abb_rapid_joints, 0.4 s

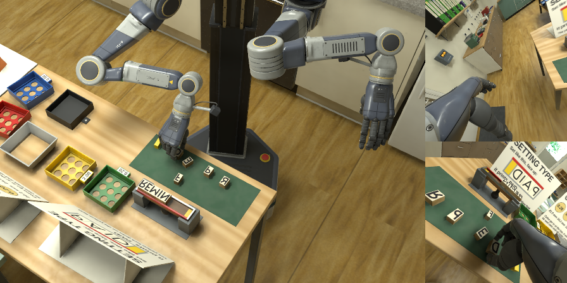R joints 43 55 -115 119 12 -98 103, 380 -121 24, 0 0 -100, 93 -36 0, 18, tips 16 23 125, 15 69 126, 6 43 74, -10 40 66, -22 39 60. L joints -14 105 75 107 -71 -102 -89, 422 398 300, 0 0 -100, -100 0 0, 96, tips 15 12 123, 21 -106 124, 4 -106 125, -13 -107 122, -28 -104 102. Torso joints 630. Base. Camera 1327 100 1408, -59 -7 -81, -13 99 1
T_ROB_R: MoveAbsJ [42.8,55.3,-114.8,118.8,12.4,-98.1,103.5], vmax, fine, tool0;
T_ROB_R: g_MoveTo 18.2;
T_ROB_R: Set_thumb [15.5,23.0,124.9];
T_ROB_R: Set_index [15.1,69.3,125.7];
T_ROB_R: Set_middle [6.3,43.1,73.8];
T_ROB_R: Set_ring [-10.3,40.3,65.6];
T_ROB_R: Set_little [-21.6,38.8,59.9];
T_ROB_L: MoveAbsJ [-14.1,104.8,74.5,106.8,-71.3,-101.7,-89.1], vmax, fine, tool0;
T_ROB_L: g_MoveTo 96.0;
T_ROB_L: Set_thumb [15.1,12.0,123.1];
T_ROB_L: Set_index [21.1,-105.7,124.2];
T_ROB_L: Set_middle [4.0,-106.2,125.3];
T_ROB_L: Set_ring [-12.5,-106.9,121.5];
T_ROB_L: Set_little [-28.1,-104.4,102.2];
Set_torso [630.3];
Set_base [0.0,0.0,0.0];

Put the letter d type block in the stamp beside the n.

T_ROB_R: MoveAbsJ [42.8,55.3,-114.8,118.9,12.4,-98.3,103.5], vmax, fine, tool0;
T_ROB_R: g_MoveTo 0.0;
T_ROB_R: Set_thumb [14.9,27.5,124.3];
T_ROB_R: Set_index [15.5,61.9,124.5];
T_ROB_R: Set_middle [6.3,43.3,74.1];
T_ROB_R: Set_ring [-10.4,40.4,65.3];
T_ROB_R: Set_little [-21.4,38.7,59.9];
T_ROB_L: Set_thumb [15.0,12.0,123.1];
Set_base [0.0,0.2,0.0];
